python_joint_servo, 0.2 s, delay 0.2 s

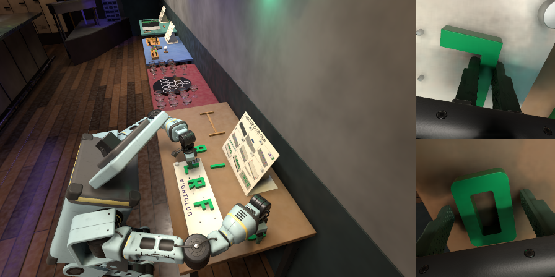R joints 115 27 -81 53 82 -93 27, 670 -267 16, -1 0 -100, 2 100 0, 80. L joints 121 45 -85 114 92 -94 69, 466 193 63, 1 0 -100, 0 100 0, 16. Torso joints 360. Base. Camera 336 -753 1018, 20 76 -62, 96 -26 -2
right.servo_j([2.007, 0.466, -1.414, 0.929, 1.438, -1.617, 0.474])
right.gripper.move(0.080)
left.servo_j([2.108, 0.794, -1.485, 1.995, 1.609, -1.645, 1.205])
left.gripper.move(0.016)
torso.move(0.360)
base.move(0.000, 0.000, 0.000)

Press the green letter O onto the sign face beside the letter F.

right.servo_j([2.007, 0.464, -1.414, 0.926, 1.438, -1.616, 0.473])
left.servo_j([2.095, 0.796, -1.491, 1.996, 1.596, -1.637, 1.204])
left.gripper.move(0.000)
